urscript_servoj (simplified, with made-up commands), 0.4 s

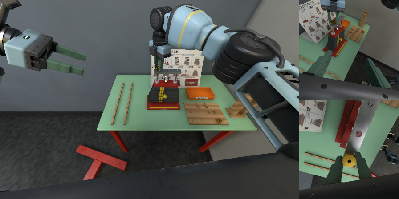R joints 122 7 -92 41 96 -97 -81, 652 -115 296, 0 0 -100, -90 -43 0, 29. L joints 83 42 -21 108 -76 88 -20, 482 166 432, 17 -82 -54, -98 -20 -1, 74. Torso joints 439. Base. Head -7 49. Camera 173 -10 588, 66 -8 -75, -12 -99 0
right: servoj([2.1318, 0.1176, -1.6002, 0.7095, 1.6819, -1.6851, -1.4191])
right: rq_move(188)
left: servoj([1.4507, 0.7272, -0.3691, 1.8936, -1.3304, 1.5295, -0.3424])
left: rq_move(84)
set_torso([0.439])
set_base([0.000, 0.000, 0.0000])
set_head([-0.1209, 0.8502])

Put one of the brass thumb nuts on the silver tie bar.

right: servoj([2.1360, 0.1273, -1.6127, 0.7319, 1.6949, -1.6783, -0.4741])
right: rq_move(255)
left: servoj([1.4523, 0.7264, -0.3692, 1.8930, -1.3304, 1.5301, -0.3420])
